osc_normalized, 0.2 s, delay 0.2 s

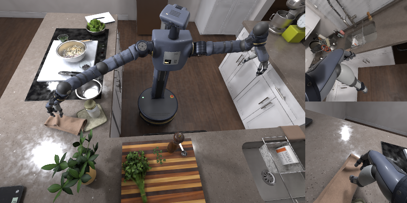R 525 -780 93, 39 2 -92, -16 -98 -9, 18, tips 16 24 124, 15 70 125, 7 44 74, -10 40 66, -21 40 59. L 379 440 345, 0 0 -100, -91 -42 0, 96, tips 15 12 123, 21 -106 124, 4 -106 125, -13 -107 122, -28 -104 102. Camera 984 -281 965, -52 11 -85, 9 99 7

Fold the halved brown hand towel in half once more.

[0.022, -0.167, -0.080, -0.074, -0.157, -0.043, 0.90, 0.000, 0.033, -0.009, 0.004, -0.030, -0.009, 0.000, 0.000, -0.006, 0.000, 0.003, -0.007, 0.000, 0.000, 0.000, 0.000, 0.000, 0.000, 0.000, 0.000, 0.000, -1.00, 0.000, 0.000, 0.000, 0.000, 0.000, 0.000, 0.000, 0.000, 0.000, 0.000, 0.000, 0.000, 0.000, 0.000, 0.000]
